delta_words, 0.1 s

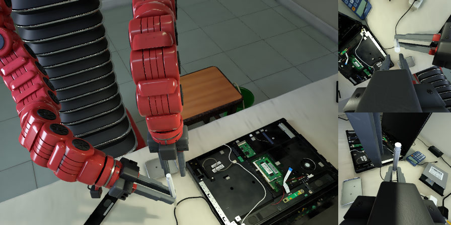R -5 644 305, 86 49 -12, -9 -9 -99, 11. L 9 608 348, 12 99 -8, -99 12 2, 25. Camera 763, -1 75 66, 100 1 0

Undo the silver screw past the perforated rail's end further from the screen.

R right 0 close 11 L left 12 up 5 near 34 cw 3 tipright 1
